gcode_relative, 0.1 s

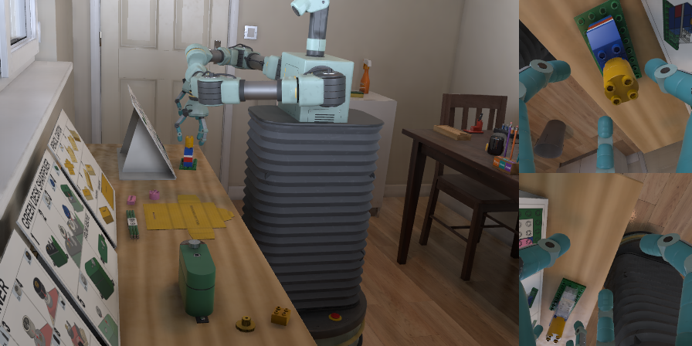R 385 -410 153, 2 -3 -100, -98 21 -2, 76, tips 0 -46 147, 39 23 146, -40 23 147. L 407 -179 104, 3 -2 -100, 100 -4 3, 78, tips 0 50 146, 40 -23 146, -39 -23 147. Base. Camera 686 1840 598, -25 -92 -29, -97 24 7

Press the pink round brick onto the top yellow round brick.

T1 G91 G1 X0.0 Y0.0 Z0.0 A0.0 B0.0 C0.0 S76.6
T2 G91 G1 X0.0 Y0.0 Z0.0 A0.0 B0.0 C0.0 S76.3
